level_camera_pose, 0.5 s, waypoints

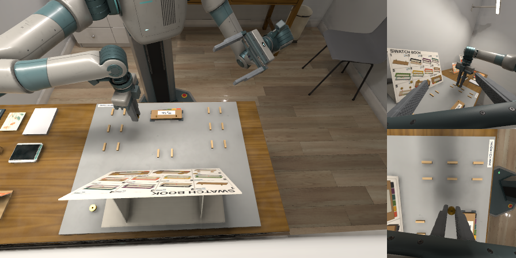R -217 613 430, -1 100 -1, 9 1 100, 20. L 128 438 529, -84 7 -53, -51 -39 76, 128. Base. Camera 722, 2 86 52, 100 -2 0
R446653357499600499509501600020 L532609382416507447449461576128 B500500500

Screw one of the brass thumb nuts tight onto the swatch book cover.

R462658372500600500484500599012
